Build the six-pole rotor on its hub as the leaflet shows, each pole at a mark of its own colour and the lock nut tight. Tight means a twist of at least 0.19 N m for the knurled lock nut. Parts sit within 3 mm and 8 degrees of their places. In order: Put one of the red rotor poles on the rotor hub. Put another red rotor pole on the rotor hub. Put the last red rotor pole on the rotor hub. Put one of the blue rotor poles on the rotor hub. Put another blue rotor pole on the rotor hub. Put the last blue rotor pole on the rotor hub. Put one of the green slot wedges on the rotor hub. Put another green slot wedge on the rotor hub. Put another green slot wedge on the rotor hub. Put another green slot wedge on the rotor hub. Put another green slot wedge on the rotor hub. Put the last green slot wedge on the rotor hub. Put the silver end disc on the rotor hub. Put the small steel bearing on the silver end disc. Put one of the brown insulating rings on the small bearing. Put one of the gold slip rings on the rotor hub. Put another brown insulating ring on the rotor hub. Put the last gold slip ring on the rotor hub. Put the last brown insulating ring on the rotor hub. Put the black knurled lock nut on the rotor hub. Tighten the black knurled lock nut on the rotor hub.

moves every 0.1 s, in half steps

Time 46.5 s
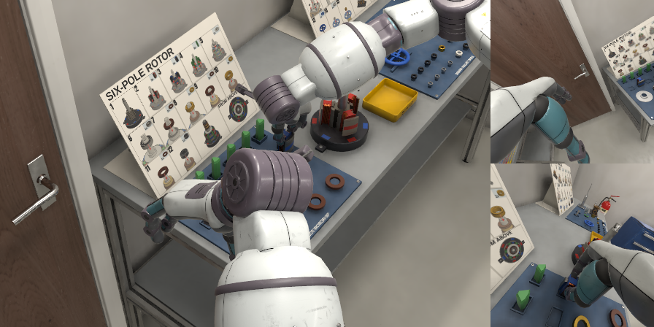C545 R526794565490599507564501576009t522537653i523579654m509554585e616701569 L484700406500600500586500449119t521514652i530370654m506370654e522703293

hold
R500496500m500500496e496488497
R500486500e496486497
R500462500
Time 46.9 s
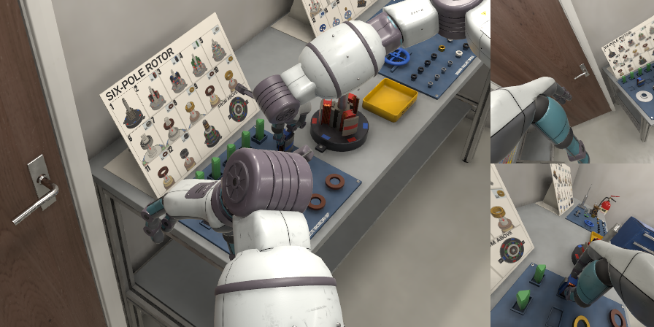C545 R526793565490599507564501576009t522538653i523579654m509554580e615700569 L484700406500600500586500449119t521514652i530370654m506370654e522703293

R500428498m500501499
R500392498500496500500e518448501
R502370500500492500500e528436503
R509358506500484500500e538428502
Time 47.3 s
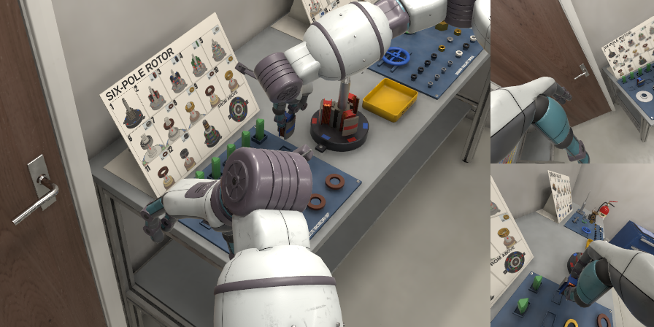C545 R526774565490599507562501578009t521538653i523579654m509555579e619691569 L484700406500600500586500449119t521514652i530370654m506370654e522703293

R521360509500478498500e554434507
R539368523500472498500e581442515
R565392539500470498500e608454522
R592422556498470500500e639474529
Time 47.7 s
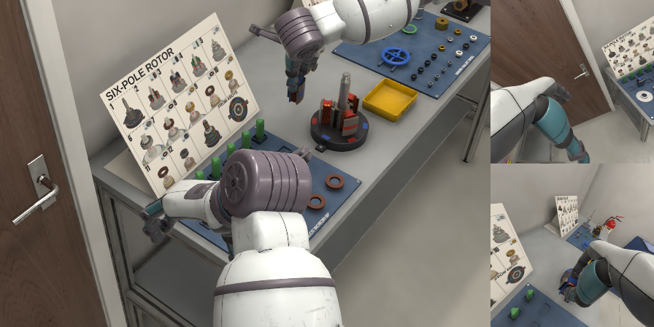C545 R533749569490599506548500588009t521538653i523579654m509555579e634680572 L484701406500600500586500449119t521514652i530370654m506370654e522703293

R613450563498472500500e655498529
R626470561500472500500e668522527
R631484554500474500500e671534518
R630494546500476500500e667544507
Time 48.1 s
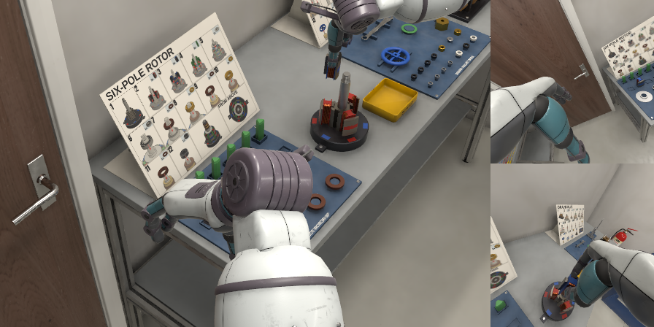C545 R557742581488599503529500596009t521538653i523579654m509555579e667682578 L484700406500600500586500449119t521514652i530370654m506370654e522703293

R624512533500478500500e660556498
R596538522500482500500e621556493
R549570510
R512594504
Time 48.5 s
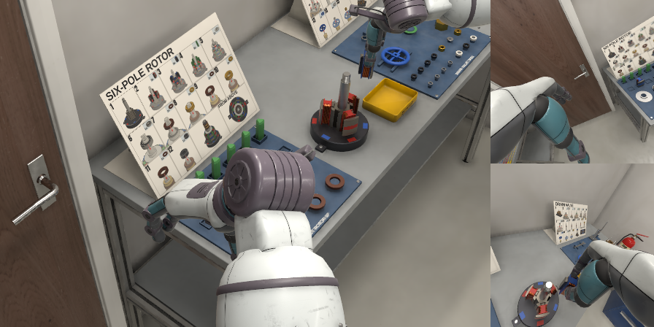C545 R576749587488599502518500598009t521538653i523579654m509555579e691692578 L485700406500600500586500449119t521514652i530370654m506370654e522703293

R492604501
R492594501e485520506
R496576499e489512504
R501546496e491506503
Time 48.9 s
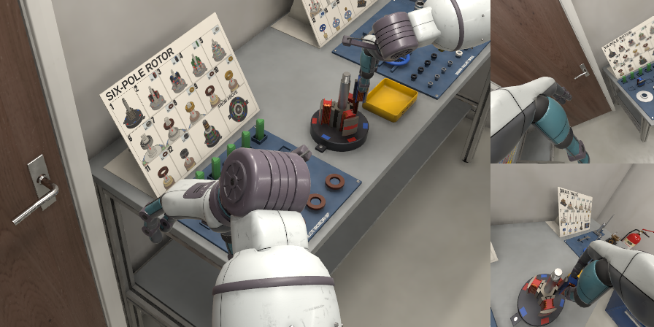C545 R575768587489599502518500598009t521538653i523579654m509555579e689697579 L483700406500600500586500449119t521514652i530370654m506370654e522702293

R503522496e496508501
Re500502500
hold
hold
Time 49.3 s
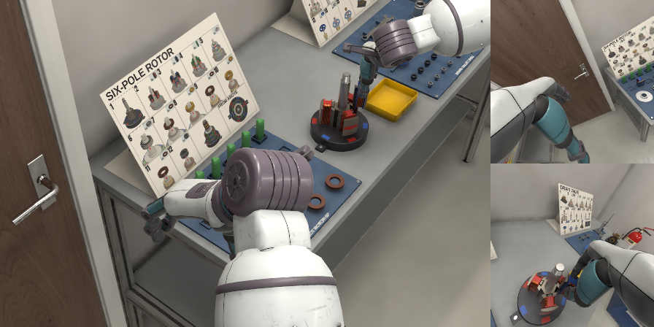C545 R575771586488599502518500598009t521538653i523579654m509555579e688698579 L484700406500600500586500449119t521514652i530370654m506370654e522703293

R500500500
R500504498502502500500
R499506496502504498500
R497508495502504498500
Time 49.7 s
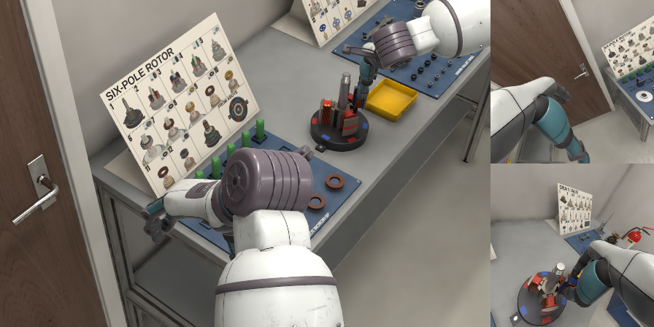C545 R575772586488599503519500598009t521538653i523579654m509555579e687698579 L484700406500600500586500449119t521514652i530370654m506370654e522703293

R494508499
R494508501500502498500
R496508501
R498508500
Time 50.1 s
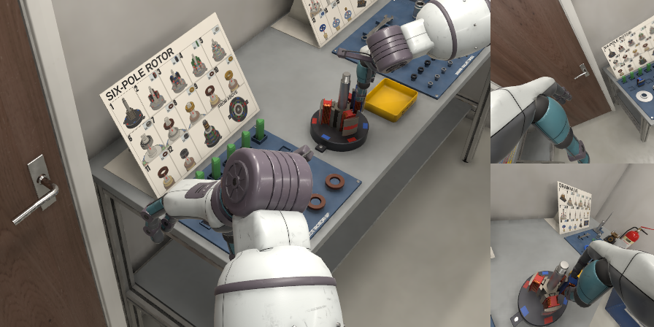C545 R574774586490599503521499598009t521538653i523579654m509555579e685698580 L484700406500600500586500449119t521514652i530370654m506370654e522703293

R498510498
R500508498
R500510498
R500508498e496498499
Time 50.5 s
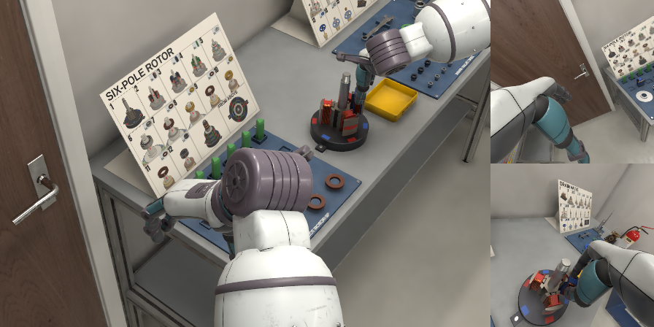C545 R574776586490599503521499598009t521538653i523579654m509555579e684698580 L484700406500600500586500449119t521514652i530370654m506370654e522703293

Re498494500
hold
R502496500
hold
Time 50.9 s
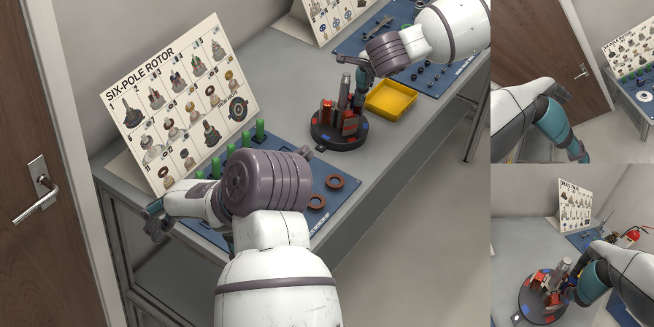C545 R574777586490599503521499598009t521538653i523579654m509555579e684698580 L484700406500600500586500449119t521514652i530370654m506370654e522703293

hold
hold
R500514500
R500528500
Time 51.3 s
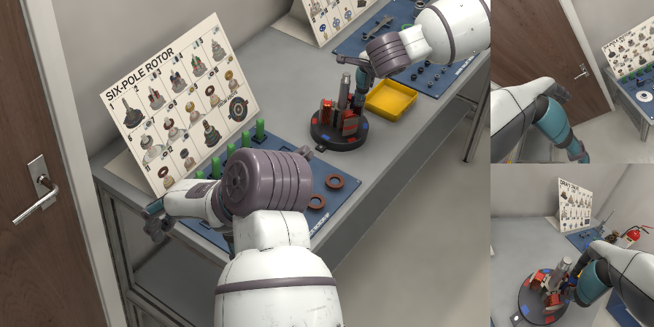C545 R574779586490599503521499598009t521538653i523579654m509555579e684698580 L484700406500600500586500449119t521514652i530370654m506370654e522703293

R500540500
R500536502
R500528500
R500520500t503515496i502485496
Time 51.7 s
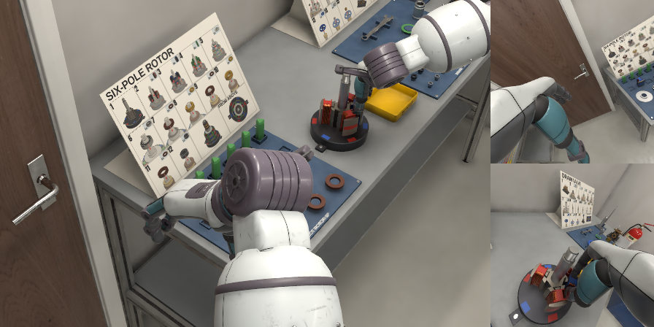C545 R574786586490599503521499598009t521538653i523579654m509555579e682700580 L484700406500600500586500449119t521514652i530370654m506370654e522703293

R500512500t501505499i501495499
R500506500t500499500i500500499
Ri500500499
Rt501499500i500501500
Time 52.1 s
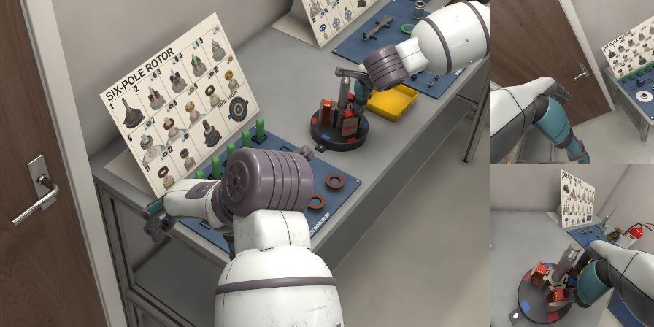C545 R574787586490599503521499598012t520536653i523581654m509555579e682701580 L484700406500600500586500449119t521514652i530370654m506370654e522703293

Rt501499500
Rt501497500i500502500
Ri500502500
Rt502497500
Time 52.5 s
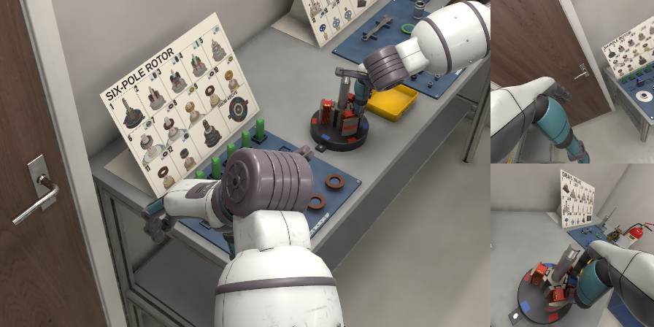C545 R574787586490599503521499598013t520535652i523582654m509555579e682701580 L484700406500600500586500449119t521514652i530370654m506370654e522703293

Rt502497500i500502500
Ri499502500
Rt502496500i499503500
R498484500t502496501e500490500
R498456502t503496501e507480495
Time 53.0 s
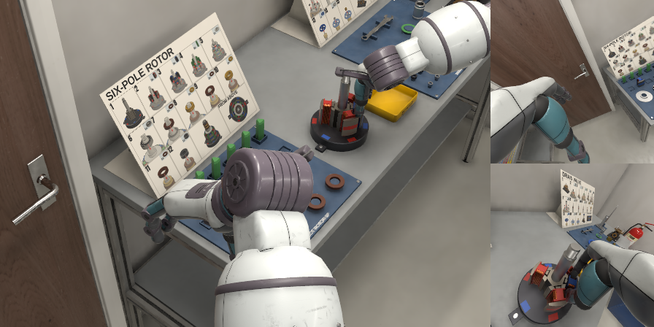C545 R574786586490599503520499598015t520534652i523583654m509555579e682701580 L484700406500600500586500449119t521514652i530370654m506370654e522703293

R498418500t502495501i499504501m499499514e515472494
R498388498t501500501i500501501e517472495 Le498500500
R495370495500502500500t500507499i501495499m500500508e511468494
R489364494500504500500t500513498i501489498m500500497e501456494
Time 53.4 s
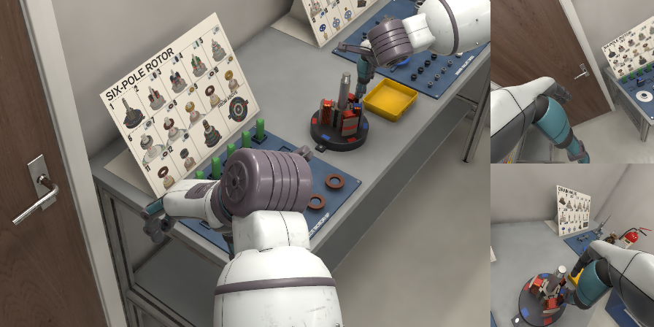C545 R573766586489599504521499598016t522533653i523585654m508554592e685695579 L484700406500600500586500449119t521514652i530370654m506370654e522703293

R467398478500510498500t499499500i499501500m500500501
R427438454500518498500t499493501i499505501
R394484432500522498500m500500503
R381512422498520498500m500501501e335464493
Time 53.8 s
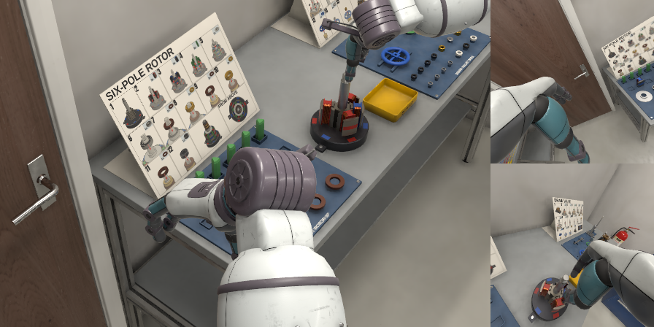C545 R562752578489599505531499595018t521532653i523585654m508554592e669686579 L485700406500600500586500449119t521514652i530370654m506370654e522703294

R381522422500518500500e339472484
R385522422500518500500e340480474
R389528423500520500500e341494466
R389536423498522500500e347490455
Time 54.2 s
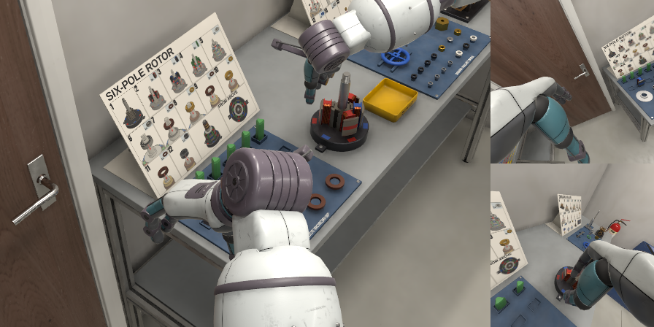C545 R539757562490599506543499590019t521531653i522586654m509555592e637682574 L484700406500600500586500449119t521514652i530370654m506370654e522703294

R390544427500524502500e350482441
R392554432500526502500e356504438
R399562435500524502500t500499500e370526440
R413580439500518502500
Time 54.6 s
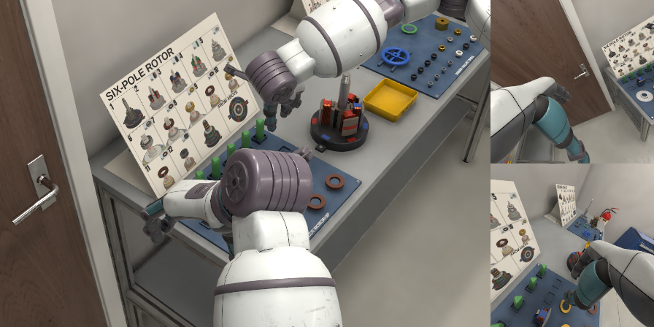C545 R518767548491599507558500581019t521531653i522586654m509555592e608683561 L484701406500600500586500449119t521514652i530370654m506370654e522703294

R433582453500512502500
R460582473500510502500
R481556491
R496528499
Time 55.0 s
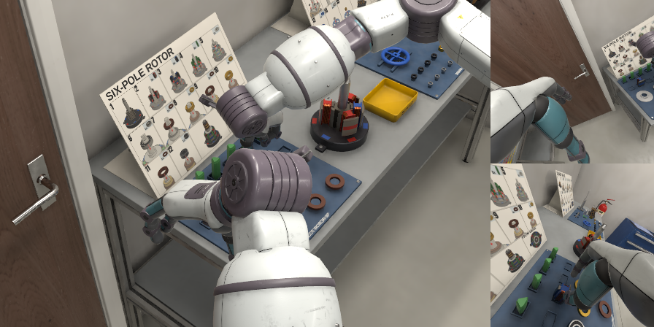C545 R508782541491599508564500576020t521530653i522586654m509555592e594693555 L484701406500600500586500449119t521514652i530370654m506370654e522703293

R502506500500500502500
hold
hold
R498524502e494506497
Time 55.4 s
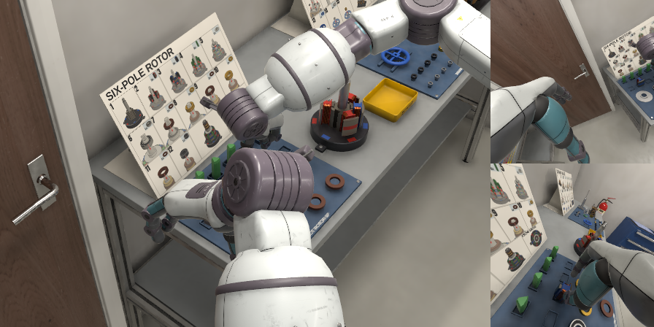C545 R508783541490599507565500576020t521530653i522586654m509555592e594694555 L484700406500600500586500449119t521514652i530370654m506370654e522703293

R497546506t500501500e490520496
R497552504t500505500i500497500e490524496
R499536504t501508500i501493500
R500522500t500510500i501490500
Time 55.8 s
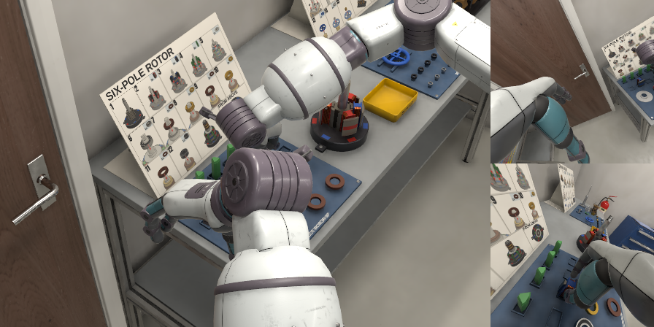C545 R507792542491599507565500576014t521534653i523583654m509555592e593698554 L484700406500600500586500449119t521514652i530370654m506370654e522703293

R502512498t501500500i500498500
R500504498t500504499i500497499m500500499
Rt501514495i502489496m500499496
Rt502522493i503482494
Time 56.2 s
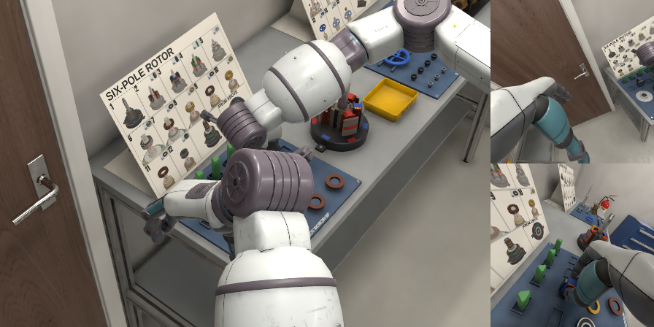C545 R507793542490599507564500576010t522536653i523579654m509555591e593699554 L484700406500600500586500449119t521514652i530370654m506370654e522703293

Rm500500496
Rt502521494i503480494m500500496
Rm500500496
Rm500500496
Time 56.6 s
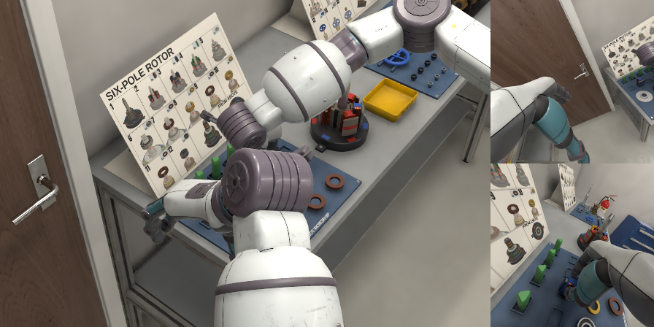C545 R508793542490599507564501576009t522537653i523579654m509554586e593699554 L484700406500600500586500449119t521514652i530370654m506370654e522703293

Rm500500496
hold
R500498500m500500496
R500490500
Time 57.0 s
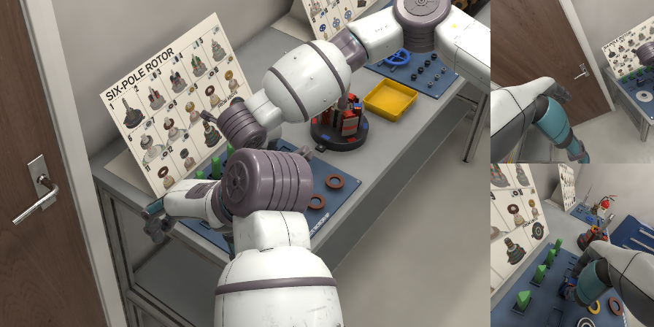C545 R508793542491599507564500576009t522538653i523579654m509554581e593699554 L484700406500600500586500449119t521514652i530370654m506370654e522703293

R500468500
R500434498m500501499e510462502
R500404498500494500500e518442503
R504382499500484498500e527432506
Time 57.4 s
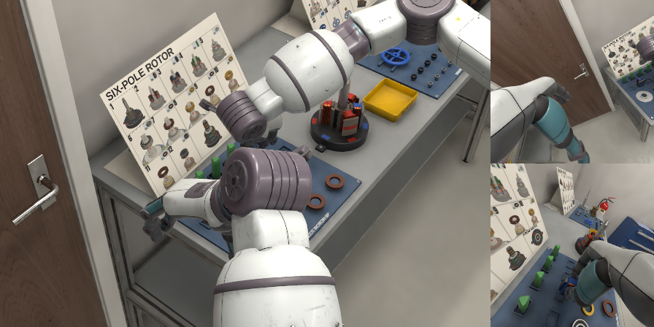C545 R507782542490599507564501577009t522538653i523579654m509555579e594692555 L484700406500600500586500449119t521514652i530370654m506370654e522703293

R510380504501466496500e542428513
R514384510501446494500e558426520
R525396520501432492500e584428532
R538408530499424492500e608442544
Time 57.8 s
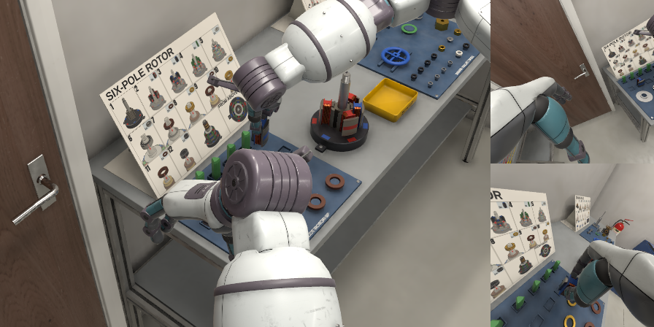C545 R510760543492600505535498594009t522538653i523579654m509555579e606678559 L484701406500600500586500449119t521514652i530370654m506370654e522703293

R546420538499424494500e622456548
R550442539499424494500e630476550
R548460538499424496500e634492548
R550470541497424495500e640510547
